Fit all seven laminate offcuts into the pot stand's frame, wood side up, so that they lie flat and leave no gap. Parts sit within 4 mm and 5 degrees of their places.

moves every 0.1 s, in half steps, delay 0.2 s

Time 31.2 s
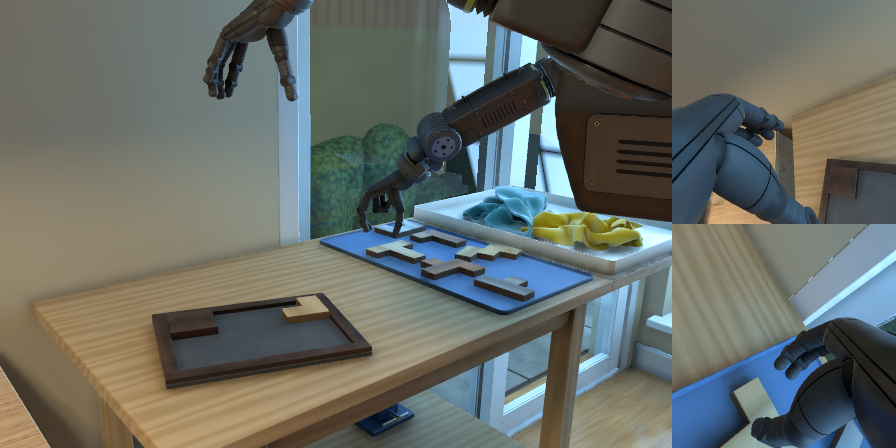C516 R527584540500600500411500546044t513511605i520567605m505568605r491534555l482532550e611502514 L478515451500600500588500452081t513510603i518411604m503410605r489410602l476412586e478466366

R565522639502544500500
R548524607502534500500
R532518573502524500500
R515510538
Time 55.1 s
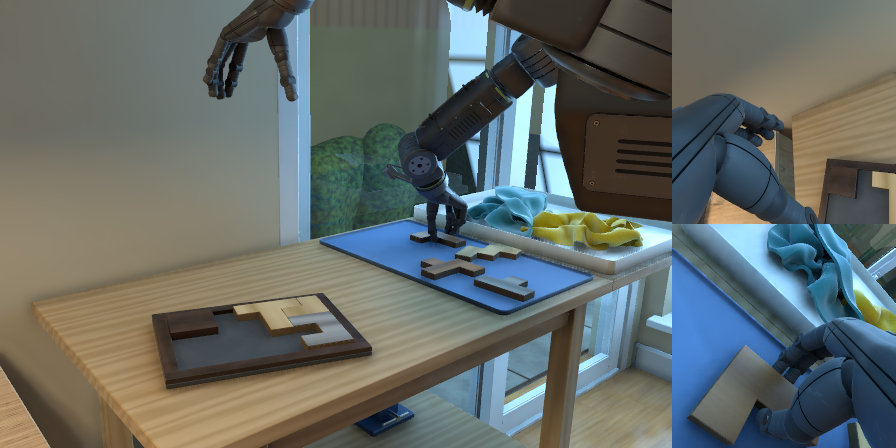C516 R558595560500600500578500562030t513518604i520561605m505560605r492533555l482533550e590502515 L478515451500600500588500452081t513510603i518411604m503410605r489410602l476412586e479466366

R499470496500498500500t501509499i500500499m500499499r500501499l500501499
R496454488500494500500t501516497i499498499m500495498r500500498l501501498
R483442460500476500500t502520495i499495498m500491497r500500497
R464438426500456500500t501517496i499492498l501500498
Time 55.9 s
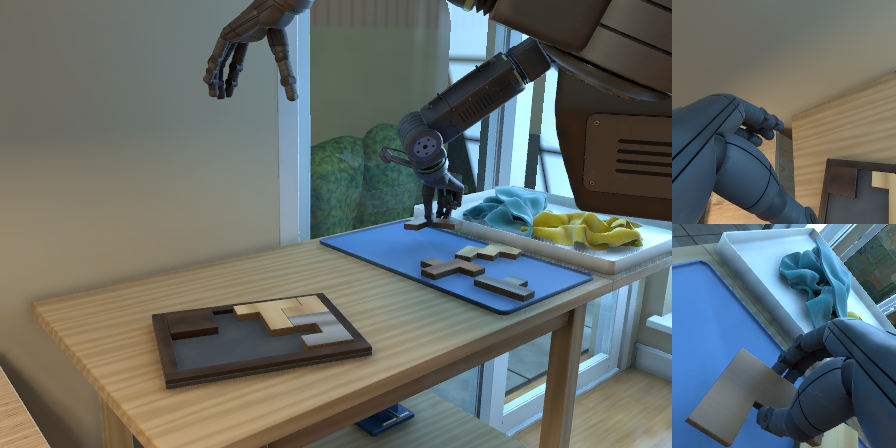C516 R552583549500600500560500580026t513519604i520558605m505558605r492534552l483533547e598496516 L478515451500600500588500452081t513510603i518411604m503410605r489410602l476412586e479466366

R418490339500400500500r500500498l500500498
R418496337498400500500e453492498
R418500337498398500500
R420498339498398500500r500501498l500501499
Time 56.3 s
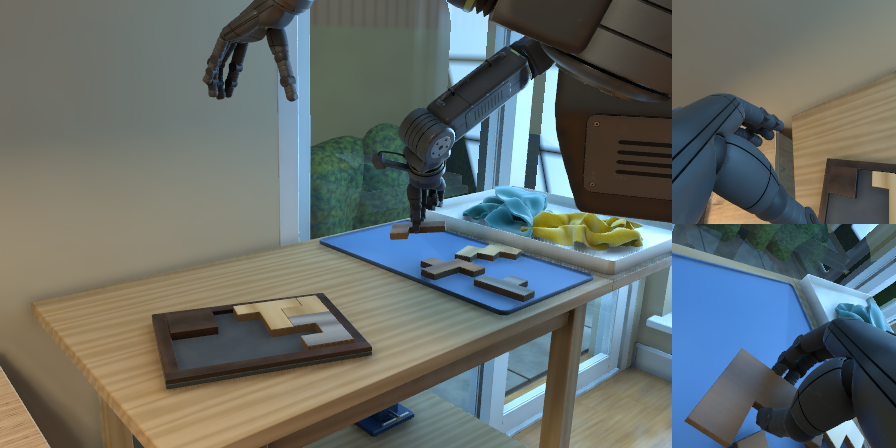C516 R539580525500600501511499599026t513519604i520558605m505558605r492534550l482533545e599494516 L478515451500600500588500452081t513510603i518411604m503410605r489410602l476412586e479466366

R420496339498398500500
R420496339498398500500
R420496337498398500500e424514486 Le500500502
R418496337498398500500e423522482
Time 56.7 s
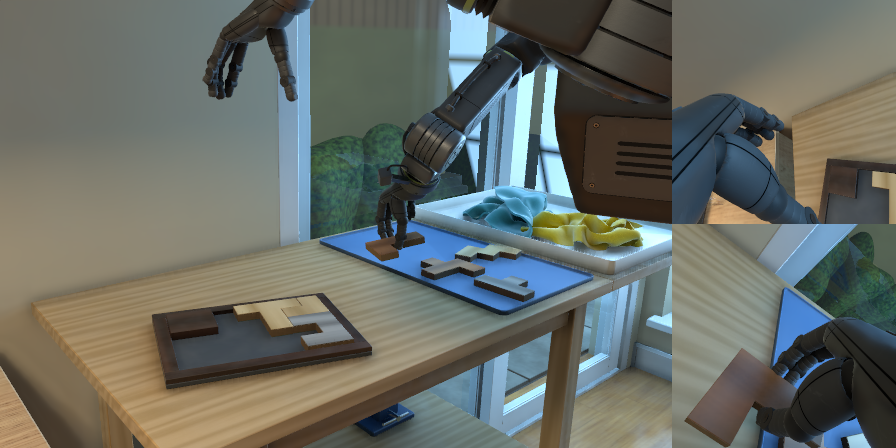C516 R526579500500600501457499590026t513519604i519558605m505558605r492534548l482534544e589493515 L478515451500600500588500452081t513510603i518411604m503410605r489410602l476412586e479466366

R418498335498398500500e422532478
R420500335498398500500
R420500335498398500500
R418498337498398500500
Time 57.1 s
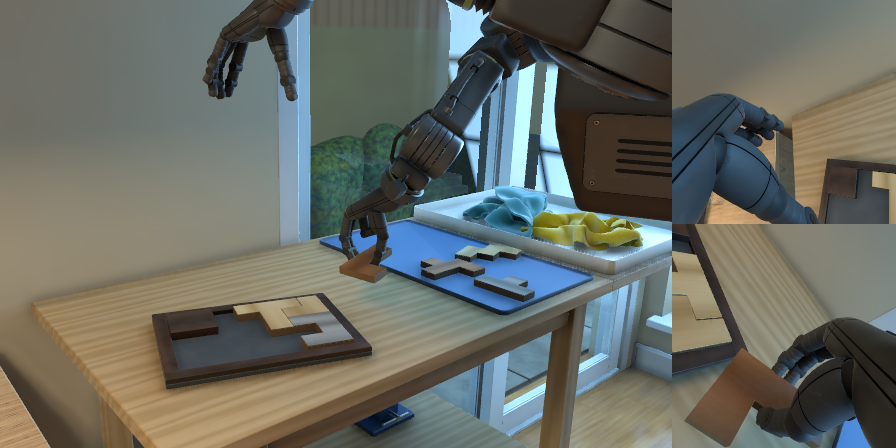C516 R513579475501600501416500554026t513519604i519558605m505558605r492534548l482534544e576496513 L478515451500600500588500452081t513510603i518411604m503410605r489410602l476412586e479465366

R418498339498398500500t500517495m500492497r500501499l500501499e390490442
R420496339498398500500e382476427
R418498337498398500500
R418498335498398500500e375458389
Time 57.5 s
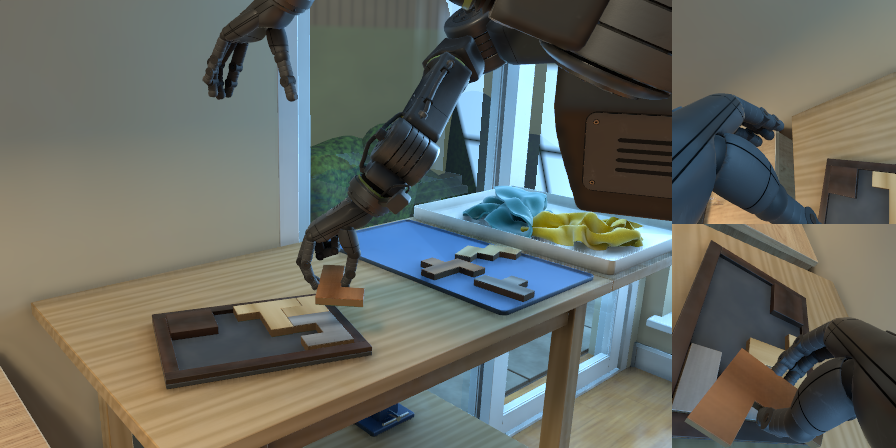C516 R500579450501600501400501502026t513519604i519558605m505558605r492535548l482535543e560497506 L478515451500600500588500452081t513510603i518411604m503410605r489410602l476412586e479465366

R421500343498402500500
R429500356496408501500e394454365
R443498386496428503500e420462381
R459496421497452504500e446472408
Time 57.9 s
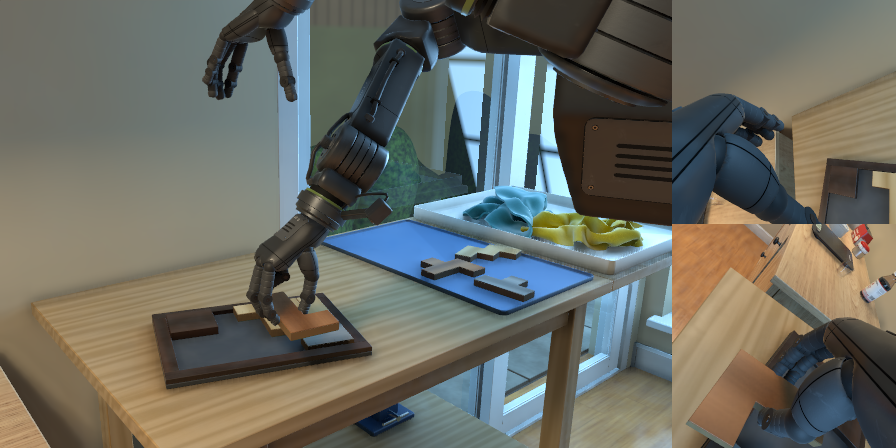C516 R487580425502600502414502449026t512519604i520558605m505558605r492535547l482535543e540491490 L478515451500600500588500452081t513510603i518411604m503410605r489410602l476412586e479466366

R476494455497474504500e471484445
hold
hold
hold
